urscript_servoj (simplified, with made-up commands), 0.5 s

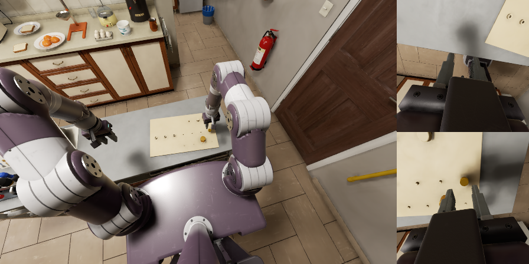R joints 4 45 37 83 1 15 -4, 437 -215 903, -1 0 -100, 0 -100 0, 34. L joints 19 21 21 109 0 30 -19, 395 304 1082, 0 0 -100, 1 -100 0, 33. Torso joints 856. Base. Camera 5 -17 1713, 45 -13 -89, -27 -96 0
right: servoj([0.0711, 0.7882, 0.6375, 1.4558, 0.0125, 0.2657, -0.0785])
right: rq_move(162)
left: servoj([0.3355, 0.3654, 0.3581, 1.9007, 0.0083, 0.5149, -0.3369])
left: rq_move(164)
set_torso([0.856])
set_base([0.000, 0.000, 0.0000])

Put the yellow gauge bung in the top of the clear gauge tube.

right: servoj([0.0791, 0.8275, 0.6517, 1.4343, 0.0062, 0.2263, -0.0718])
